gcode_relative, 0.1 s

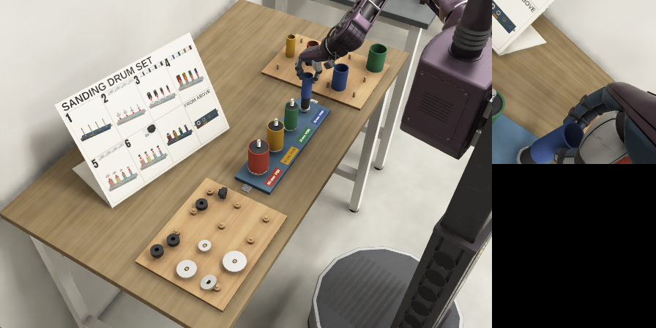R 452 -40 135, 2 0 -100, 100 9 2, 23, tips 13 20 104, 20 56 105, 5 56 105, -9 35 50, -18 34 45. Base. Camera -213 974 1107, 44 -50 -74, -75 -66 0

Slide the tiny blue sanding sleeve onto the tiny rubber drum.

G91 G1 X0.2 Y-0.3 Z-10.6 A0.0 B0.0 C0.0 S8.2
M100 (thumb) 1.0 3.2 -2.2
M100 (index) 0.0 -2.2 -1.2
M100 (middle) 0.0 -2.2 -1.2
